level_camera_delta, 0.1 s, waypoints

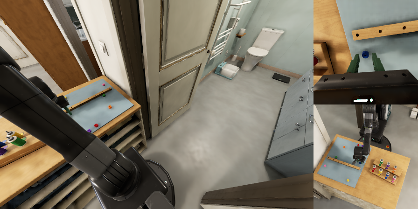R -560 538 394, 0 100 0, 74 0 67, 35. Base. Head -45 48. Camera 576, 0 74 67, 100 0 0

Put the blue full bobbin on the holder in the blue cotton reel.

R498510500 B500500500 E502499
